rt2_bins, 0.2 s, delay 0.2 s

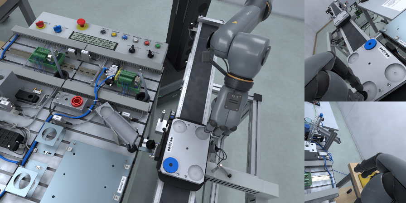R 606 3 1234, 0 0 -100, 100 0 0, 96, tips 17 -13 122, 29 106 124, 6 107 125, -18 107 121. L 413 761 984, 0 0 -100, -70 -72 0, 0, tips 16 -37 124, 24 -55 126, 6 -44 69, -13 -41 61. Camera 710 878 1514, -31 -42 -85, -87 49 8

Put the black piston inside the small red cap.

0 128 128 128 128 128 128 0 128 128 128 128 128 128 128 128 128 128 128 128 128 128 129 128 128 128 255 128 128 128 128 128 128 128 128 128 128 128 128
